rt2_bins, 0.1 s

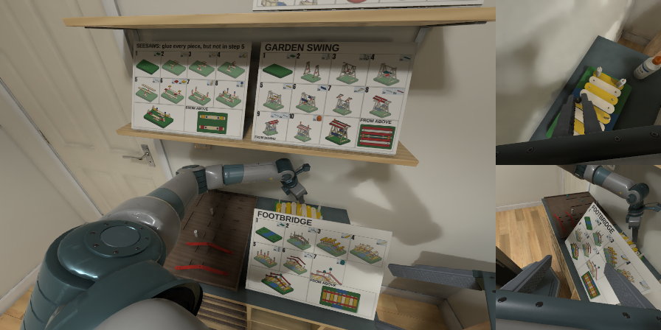R 393 -61 344, -1 71 -71, 100 1 0, 113. L 729 269 102, 46 -18 -87, -37 -93 0, 14. Base. Head 42 36. Camera 121 59 741, 60 54 -59, 67 -74 0

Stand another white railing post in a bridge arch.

0 128 128 128 128 128 128 31 128 128 128 128 128 128 205 128 128 128 128 128
